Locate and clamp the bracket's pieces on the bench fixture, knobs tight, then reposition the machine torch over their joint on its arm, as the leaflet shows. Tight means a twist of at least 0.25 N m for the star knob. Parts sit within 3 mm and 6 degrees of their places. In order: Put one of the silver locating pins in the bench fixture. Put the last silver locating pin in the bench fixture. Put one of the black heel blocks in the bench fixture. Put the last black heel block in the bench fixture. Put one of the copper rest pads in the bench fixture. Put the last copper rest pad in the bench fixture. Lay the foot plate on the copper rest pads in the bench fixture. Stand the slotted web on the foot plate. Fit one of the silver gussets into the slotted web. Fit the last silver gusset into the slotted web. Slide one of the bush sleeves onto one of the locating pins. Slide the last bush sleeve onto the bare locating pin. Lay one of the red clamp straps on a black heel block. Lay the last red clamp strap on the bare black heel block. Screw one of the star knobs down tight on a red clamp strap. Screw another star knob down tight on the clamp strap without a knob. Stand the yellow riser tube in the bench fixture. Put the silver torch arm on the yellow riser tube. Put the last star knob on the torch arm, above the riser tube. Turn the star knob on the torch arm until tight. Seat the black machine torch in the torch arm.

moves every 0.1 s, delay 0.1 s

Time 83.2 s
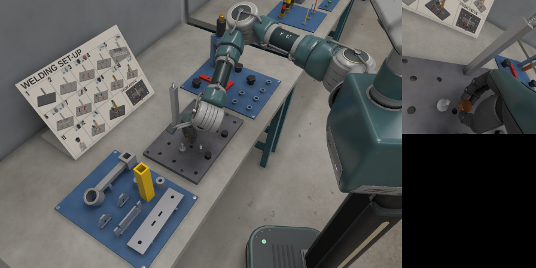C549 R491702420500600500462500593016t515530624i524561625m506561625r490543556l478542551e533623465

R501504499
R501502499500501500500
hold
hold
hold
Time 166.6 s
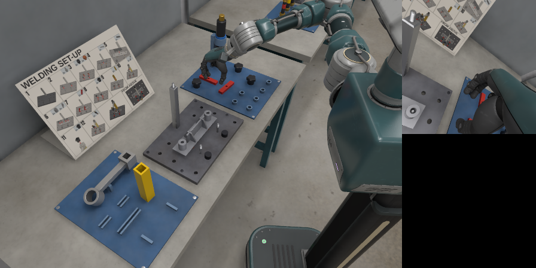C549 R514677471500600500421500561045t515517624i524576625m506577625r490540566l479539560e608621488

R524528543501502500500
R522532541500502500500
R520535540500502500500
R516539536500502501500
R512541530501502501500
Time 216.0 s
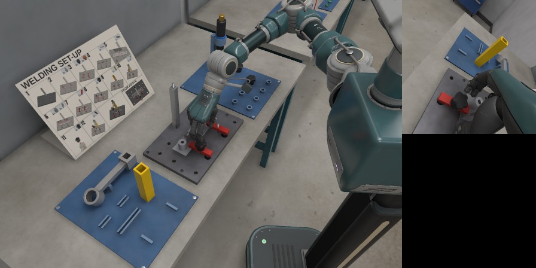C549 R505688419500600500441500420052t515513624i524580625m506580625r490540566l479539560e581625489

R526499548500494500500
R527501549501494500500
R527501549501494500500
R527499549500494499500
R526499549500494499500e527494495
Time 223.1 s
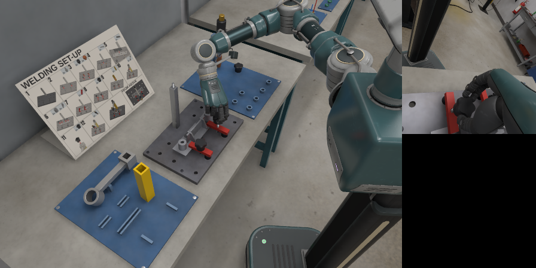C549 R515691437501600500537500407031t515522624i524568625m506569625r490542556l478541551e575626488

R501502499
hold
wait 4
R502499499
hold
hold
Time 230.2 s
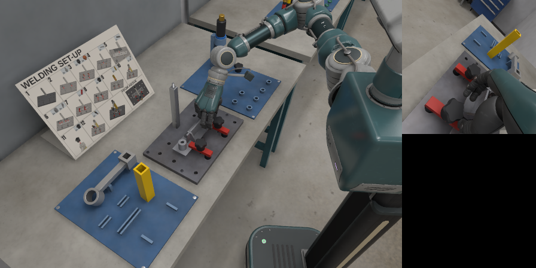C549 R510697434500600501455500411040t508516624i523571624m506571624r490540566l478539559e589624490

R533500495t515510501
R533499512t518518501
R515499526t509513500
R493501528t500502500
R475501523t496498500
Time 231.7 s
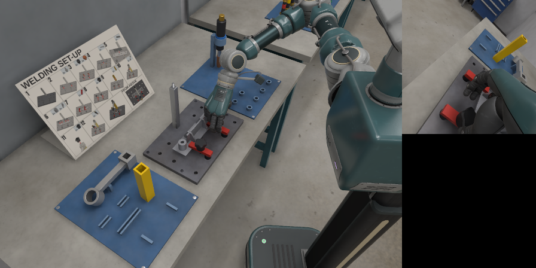C549 R519697431500600500455500411045t512513624i523572625m506573625r490540566l478539559e595621490

R493502528t500501500
R474502522t496497500
R464502520m498493499
R465504504m497485498
R474504480t499499500i497488499m498488497
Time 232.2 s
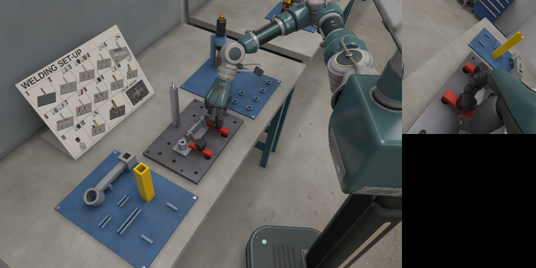C549 R516697441500600499456499410045t516522624i526583626m507581627r490540566l478539559e596622489

R492502465i499491499m500498499e479505500
R510498468i500499500m500502500
R523497479
R529498485t509508501m500502501
R533497497t517512501
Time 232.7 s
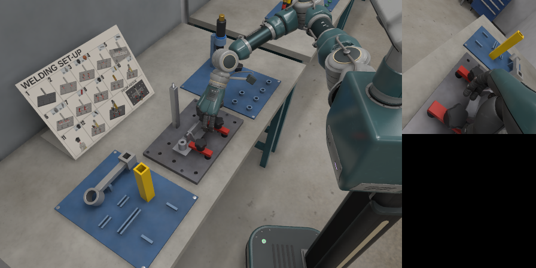C549 R512698432499600501455500411046t500511623i523572625m506573625r490540566l478539559e590623490

R533497513t520520501
R516498526t512517499
R493500528t501502500
R475501522t497497500
R465501519t495495500m498492499
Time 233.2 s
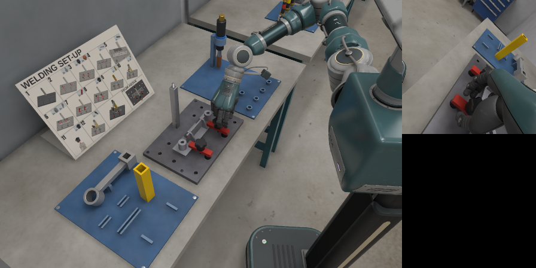C549 R523697438500600499456500410036t520526624i523572625m508580626r490540566l478539559e600619489

R472502516t497497500m497485498
R487502510i497489499m499488497
Ri498487499m500498499
Ri499488499m500502500
Ri500488499
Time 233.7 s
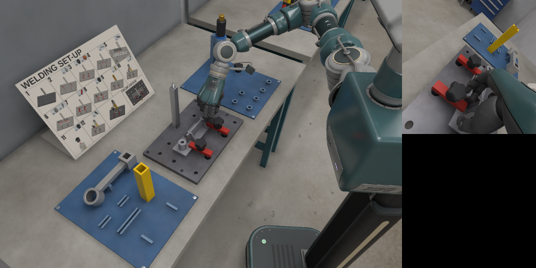C549 R512697444500600499455500411038t515521624i523579626m506569624r490540566l478539559e593622490

R502499498i500488498m500502501
R497499485
R492499468i500489498
R500499464i501493499
R514499472i501502501
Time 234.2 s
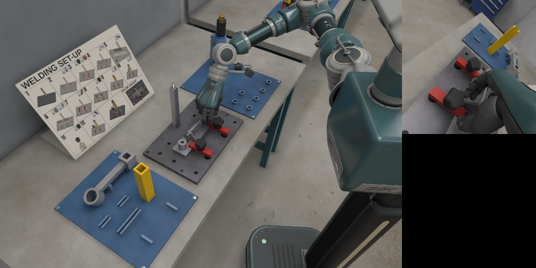C549 R510697438500600500454500411034t515521624i523567624m506573625r490540566l478539559e590623489

R525500481i501507501
R530499485t512509501i500507501
R532499499t518515501i500505501
R528499516t518522500
R510501528t505509499i500501500
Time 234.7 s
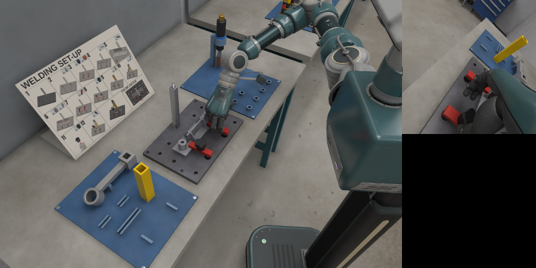C549 R520697431500600500455500411042t513516625i524572625m506573625r490540566l478539559e596621490

R490502527t499499500
R473501521t496496501
R463501518m498491499
R467502500m497484498
R478503477t499499500i497488499m499490498
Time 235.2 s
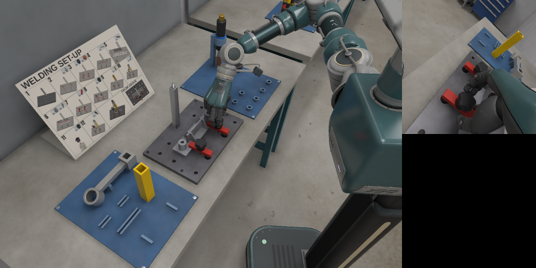C549 R515697441500600499456499410045t516521625i526583626m507579626r490540566l478539559e595621489

R497500466i499492500m500499500
R514498471i500498500m500502500
R525498480i500501500
R529499485t511509500m500502500
R532499499t518515501
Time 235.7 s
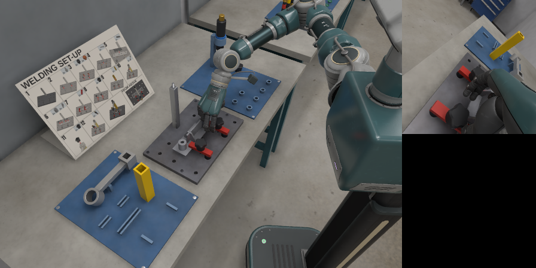C549 R513698433499600501455500411048t500509623i524572625m506572625r490540566l478539559e591623490

R529499517t517522500
R510501529t506510499
R488501528t499500500
R471501521t496496500
R463502518t496496500m498490499
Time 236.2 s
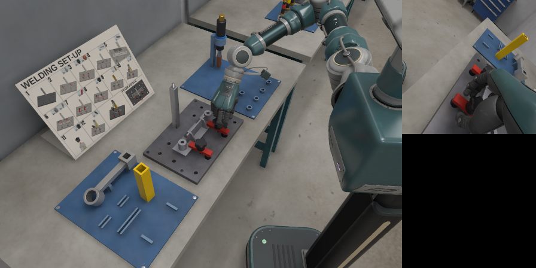C549 R522698438500600499456500410038t519525624i523573625m509582626r490540566l478539559e600619489

R467502501m497484498
R479501477t499499500i497487499m499491498
R497498466m500499500
R513497472i500499500m500502500
R523498481
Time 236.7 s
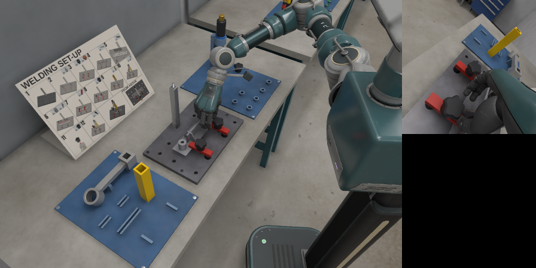C549 R509698435500600500455500411038t513518624i523572625m506570625r490540566l478539559e588624489

R528499485t510507500m500502500
R531498499t516513501e525491500
R530498517t519520501
R512499529
R490500528t500501500
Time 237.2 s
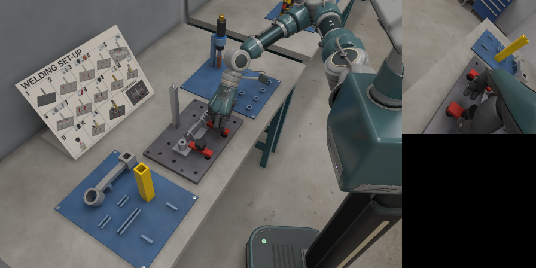C549 R522697434500600500455500411037t517521624i523572625m506573625r490540566l478539559e599620489

R473501523t496497500
R465501520t495496500m497489499
R477501506m496482498
R495501490502502502500m496480497
R509501483501483500500i495486499m498487497
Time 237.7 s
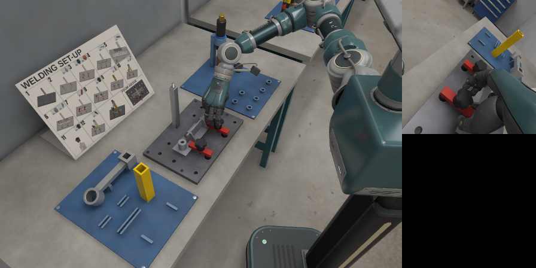C549 R515697441500600499457499410045t515521624i528584626m507577626r490540566l478539559e594622489

R509500489501460500500i497489499e472508500
R506501494501445499500i498491499m500494498
R504500497500443500500i499493499m501495498e450508494
R503500499500459499500m502497499
R501498500500482500500i501498499
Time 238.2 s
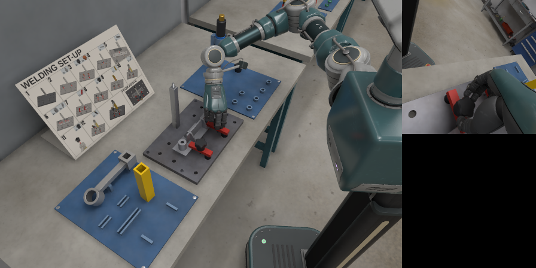C549 R516698437499600500521500402034t515520624i522570625m504569624r490540566l478539559e580626488

Rm501499499
Ri501500500m501500500
Rt500504500m501498500
Rt501516497i500495499m500493498r500500499l501501499
Rt503528493i499489498m500487496r500500497l501501497
R501500499t503533489i498486496m499484494
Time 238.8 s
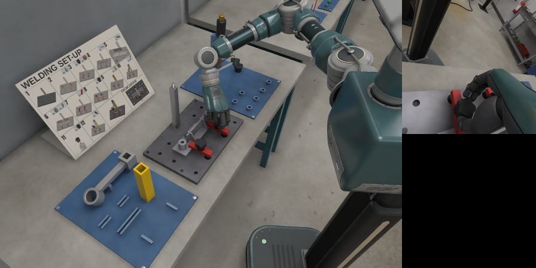C549 R517698437499600500536500407033t515521624i523569625m506570625r490540566l479539559e576626488

R501500499501501500500t503530490i498488497r500500497l501500497
R501500499501512500500t502523494i499491498m500487496r500500497l500500498
R500500498500528500500t502525493i499490498m501486496l500500498
R500500498500537500500t503528491i499488497m500484495r500500497l500500498
R499500499500539501500t507532489i498488496m499482493l500501498
